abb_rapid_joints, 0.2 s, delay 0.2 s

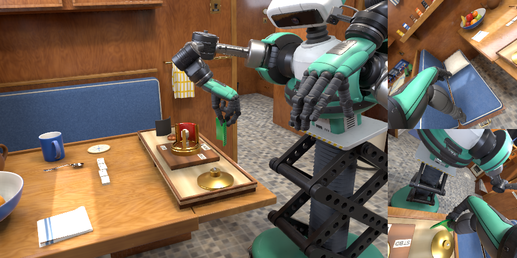R joints 118 21 -98 87 140 -88 -92, 419 15 186, 0 0 -100, -91 42 0, 0, tips 14 39 125, 24 50 125, 6 55 125, -10 43 56, -22 42 51. L joints 27 67 35 124 77 -109 20, 410 400 301, 0 0 -100, -100 0 0, 96, tips 15 12 123, 21 -106 124, 4 -106 125, -13 -107 122, -28 -104 102. Torso joints 156. Base. Camera 807 832 471, -31 -89 -32, -94 35 -5
T_ROB_R: MoveAbsJ [117.7,21.5,-97.9,87.3,140.2,-88.4,-91.7], vmax, fine, tool0;
T_ROB_R: g_MoveTo 0.0;
T_ROB_R: Set_thumb [13.6,39.1,124.7];
T_ROB_R: Set_index [23.5,49.7,125.4];
T_ROB_R: Set_middle [6.5,54.7,125.1];
T_ROB_R: Set_ring [-9.7,43.2,55.7];
T_ROB_R: Set_little [-21.9,41.9,51.0];
T_ROB_L: MoveAbsJ [27.4,66.8,35.1,124.1,77.1,-109.4,20.3], vmax, fine, tool0;
T_ROB_L: g_MoveTo 96.0;
T_ROB_L: Set_thumb [15.1,12.0,123.1];
T_ROB_L: Set_index [21.1,-105.7,124.2];
T_ROB_L: Set_middle [4.0,-106.2,125.3];
T_ROB_L: Set_ring [-12.5,-106.9,121.5];
T_ROB_L: Set_little [-28.1,-104.4,102.2];
Set_torso [155.8];
Set_base [0.0,0.0,0.0];

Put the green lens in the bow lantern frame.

T_ROB_R: MoveAbsJ [123.1,41.5,-100.8,96.4,140.2,-78.7,-73.3], vmax, fine, tool0;
T_ROB_R: Set_thumb [19.1,59.1,116.9];
T_ROB_R: Set_index [22.0,45.0,123.3];
T_ROB_R: Set_middle [5.7,46.8,121.2];
T_ROB_R: Set_ring [-9.9,42.6,55.8];
T_ROB_R: Set_little [-21.2,41.1,51.7];
T_ROB_L: MoveAbsJ [27.7,67.1,35.0,124.0,77.4,-109.4,20.5], vmax, fine, tool0;
Set_torso [153.9];
